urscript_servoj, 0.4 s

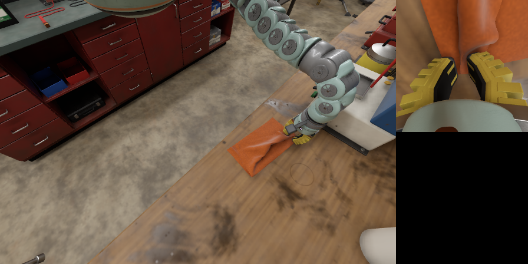R joints 16 20 21 6 20 -32 90, 535 -323 17, -4 6 -100, -58 81 8, 15. Torso joints 737. Camera 202 -629 522, -1 52 -85, 100 2 0
servoj([0.2872, 0.3477, 0.3688, 0.1042, 0.3467, -0.5527, 1.5740])
rq_move(211)
set_torso([0.737])

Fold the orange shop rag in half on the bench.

servoj([0.2432, 0.3223, 0.3968, 0.1212, 0.4159, -0.5542, 1.5974])
rq_move(141)
